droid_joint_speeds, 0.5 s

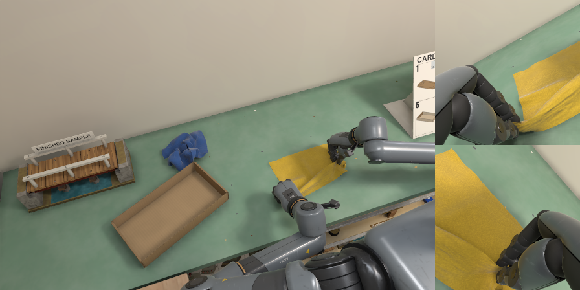R joints 28 57 -47 130 36 -80 57, 486 -136 31, -16 -3 -99, 97 17 -17, 0, tips 16 39 124, 24 52 125, 6 50 125, -13 48 121. L joints 27 64 -76 141 -15 -77 102, 428 93 31, 28 -13 -95, -96 -8 -27, 0, tips 15 -40 124, 24 -52 125, 6 -48 125, -13 -47 121. Torso joints 652. Camera -50 464 1027, 60 -19 -77, -38 -92 -7

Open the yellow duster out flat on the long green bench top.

[-0.01, -0.01, -0.02, -0.01, -0.06, 0.03, 0.01, 1.00, 0.000, 0.000, 0.000, 0.000, 0.000, 0.000, 0.000, 0.000, 0.000, 0.000, 0.000, 0.000, -0.01, 0.00, -0.05, -0.03, -0.13, 0.02, 0.07, 1.00, 0.000, 0.000, 0.000, 0.000, 0.000, 0.000, 0.000, 0.000, 0.000, 0.000, 0.000, 0.000, 0.000]
